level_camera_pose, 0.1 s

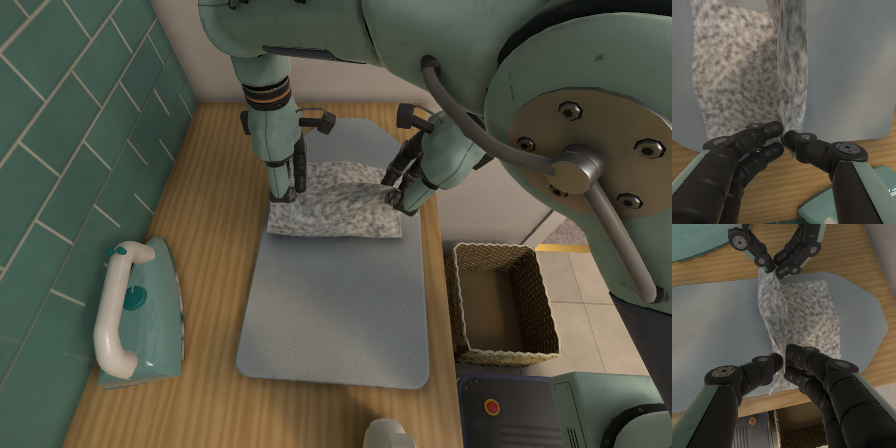R 77 440 322, -40 90 16, 29 -4 96, 0, tips 0 -12 178, 15 9 179, -15 10 178. L -102 466 349, 0 100 -9, -5 -9 -99, 0, tips 0 11 174, 15 -10 176, -15 -11 177. Camera 604, -4 86 51, 100 5 0
R519610330460590516529496596000t500500500i500500500m500500500 L475617337500600491495491401000t500500500i500500500m500500500

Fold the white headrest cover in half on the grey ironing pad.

R519612333458590515526496596000t500526486i500480490m500481491 L475618340499599489497489401000t500484492i500511495m500514494
